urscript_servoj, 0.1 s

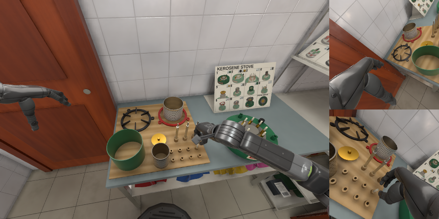R joints 43 46 -61 124 32 -76 50, 410 -131 98, 0 0 -100, 95 30 0, 16, tips 15 32 124, 24 62 126, 7 62 125, -10 40 66, -22 39 59. L joints -1 67 39 123 83 -96 7, 333 417 313, 1 0 -100, -97 26 -1, 96, tips 15 12 123, 21 -106 124, 4 -106 125, -13 -107 122, -28 -104 102. Torso joints 388. Base. Head 5 45. Camera 72 9 632, 70 6 -71, 9 -100 0
servoj([0.7587, 0.8042, -1.0694, 2.1591, 0.5625, -1.3215, 0.8795]) # right
rq_move(213) # right
set_thumb([0.015, 0.032, 0.124]) # right
set_index([0.024, 0.062, 0.126]) # right
set_middle([0.007, 0.062, 0.125]) # right
set_ring([-0.010, 0.040, 0.066]) # right
set_little([-0.022, 0.039, 0.059]) # right
servoj([-0.0215, 1.1720, 0.6749, 2.1494, 1.4433, -1.6735, 0.1176]) # left
rq_move(0) # left
set_thumb([0.015, 0.012, 0.123]) # left
set_index([0.021, -0.106, 0.124]) # left
set_middle([0.004, -0.106, 0.125]) # left
set_ring([-0.013, -0.107, 0.122]) # left
set_little([-0.028, -0.104, 0.102]) # left
set_torso([0.388])
set_base([0.000, 0.000, 0.0000])
set_head([0.0867, 0.7871])

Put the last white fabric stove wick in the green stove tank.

servoj([0.7279, 0.7987, -1.0824, 2.1373, 0.5260, -1.2865, 0.8816]) # right
set_thumb([0.015, 0.031, 0.124]) # right
set_index([0.024, 0.063, 0.126]) # right
set_middle([0.007, 0.063, 0.125]) # right
set_little([-0.021, 0.039, 0.059]) # right
